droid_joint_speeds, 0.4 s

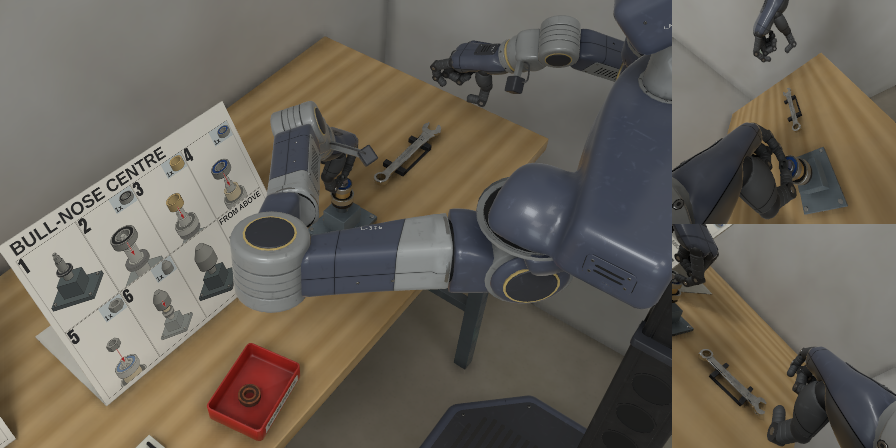R joints 89 57 -91 134 35 -67 29, 427 -238 152, 27 -2 -96, 95 18 27, 28, tips 16 17 107, 16 77 107, 6 43 74, -10 40 66, -21 39 60. L joints 38 91 -100 91 111 -48 -35, 479 52 117, 0 0 -100, -20 98 0, 5, tips 18 -33 107, 18 -60 108, 7 -45 62, -10 -43 56, -22 -42 51. Torso joints 629. Base. Camera -100 815 1077, 41 -53 -75, -79 -61 0

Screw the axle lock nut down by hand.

[-0.01, 0.01, 0.02, 0.01, 0.01, -0.01, 0.00, 0.71, 0.000, 0.000, 0.000, 0.000, 0.000, 0.000, 0.000, 0.000, 0.000, 0.000, 0.000, 0.000, 0.000, 0.000, 0.000, -0.39, -0.19, 0.26, -0.71, 0.43, -1.04, -1.57, 1.00, 0.000, 0.000, 0.000, 0.000, 0.000, 0.000, 0.000, 0.000, 0.000, 0.000, 0.000, 0.000, 0.000, 0.000, 0.000, -0.003, 0.000, 0.000, 0.000]
